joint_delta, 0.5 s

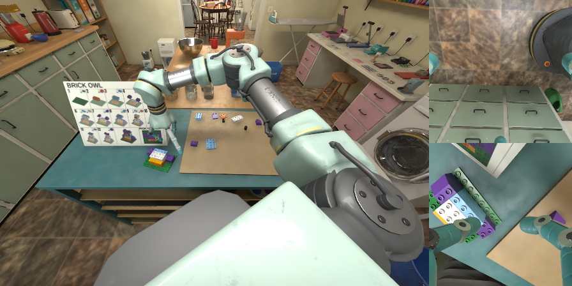R joints 98 20 -108 84 -108 90 -31, 550 -90 968, 0 0 -100, -41 -91 0, 104, tips 0 -34 147, 29 17 147, -98 57 126. L joints 104 80 -85 118 -128 133 -100, 359 429 1095, 0 0 -100, 0 -100 0, 142, tips 0 82 147, 71 -41 147, -71 -41 147. Torso joints 404. Base. Head -32 50. Camera 91 -39 1434, 54 -34 -77, -53 -85 0

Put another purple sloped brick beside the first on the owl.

R496576506561474507705499t500500500i500500500m500499500 L500500500500500500500500 B500500500 E500500
